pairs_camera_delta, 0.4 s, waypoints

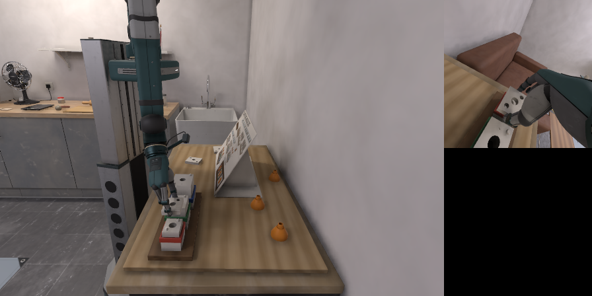R -140 155 654, 25 90 35, -4 37 -93, 38, tips 15 12 124, 15 83 125, 6 45 64. Base. Camera 528, 2 -93 -36

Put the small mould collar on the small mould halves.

position x=-2 y=+30 z=-11 rotation rx=-0.6 ry=+0.6 rz=+0.2 grip=-15 thumb thumb_x=+1 thumb_y=+13 thumb_z=-1 index index_x=+1 index_y=-12 index_z=-1 middle middle_x=+0 middle_y=+0 middle_z=+0 | base forward=+0 left=+0 turn_left=+0.0
